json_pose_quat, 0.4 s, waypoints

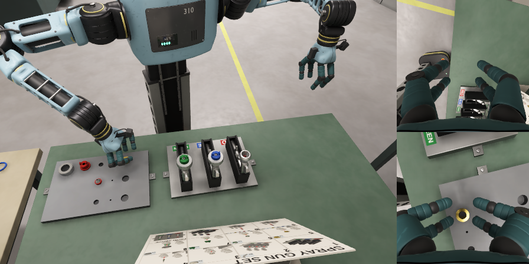R 318 -272 36, 18 36 -91, 89 -45 0, 30, tips 19 -23 109, 19 23 109, -19 24 109, -19 -24 109. L 381 399 216, 9 -1 -100, 99 -9 9, 49, tips 19 33 131, 19 -33 131, -19 -33 131, -19 33 131. Base. Camera 830 -237 715, -59 26 -77, 40 92 1
{"right": {"position": [0.318, -0.272, 0.036], "rotation": [0.109, -0.834, -0.511, -0.176], "gripper": 0.030, "thumb": [0.019, -0.023, 0.109], "index": [0.019, 0.023, 0.109], "middle": [-0.019, 0.024, 0.109], "ring": [-0.019, -0.024, 0.109]}, "left": {"position": [0.381, 0.399, 0.216], "rotation": [0.034, 0.738, 0.673, 0.028], "gripper": 0.049, "thumb": [0.019, 0.033, 0.131], "index": [0.019, -0.033, 0.131], "middle": [-0.019, -0.033, 0.131], "ring": [-0.019, 0.033, 0.131]}, "base": [0.000, 0.000, 0.000]}

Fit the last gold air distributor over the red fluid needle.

{"right": {"position": [0.318, -0.272, 0.009], "rotation": [0.108, -0.835, -0.510, -0.175], "ring": [-0.019, -0.023, 0.109]}, "left": {"position": [0.380, 0.400, 0.216], "rotation": [0.035, 0.738, 0.673, 0.028], "index": [0.019, -0.034, 0.131]}}
